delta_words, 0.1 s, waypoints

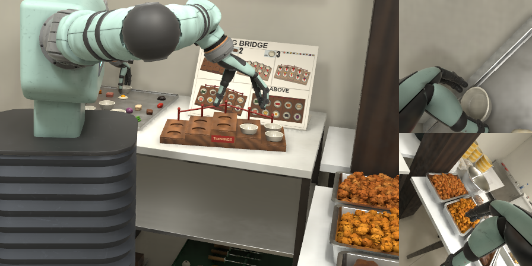R 103 357 1219, 0 100 0, 100 0 8, 81, tips 13 -10 103, 18 89 104, 3 89 105. L -270 603 2241, 0 100 -1, -24 -1 -97, 68, tips 13 1 104, 18 -79 106, 3 -79 105. Base. Camera 641, 1 33 94, 100 -4 0

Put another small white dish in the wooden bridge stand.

R near 1 tipaway 0 L right 1 down 11 near 1 tipaway 0 close 1i500500500m500500500 B500500499
